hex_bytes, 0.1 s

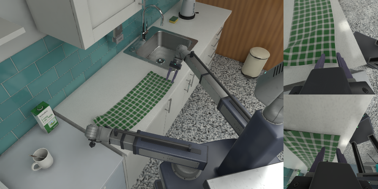R 211 1084 1134, -32 83 -45, 84 2 -55, 36. L -158 1082 662, 37 82 43, 75 2 -67, 37. Camera 1123, 0 74 67, 100 0 0

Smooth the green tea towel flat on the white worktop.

8008008008008008008CE80680B8028077F27FA8A8
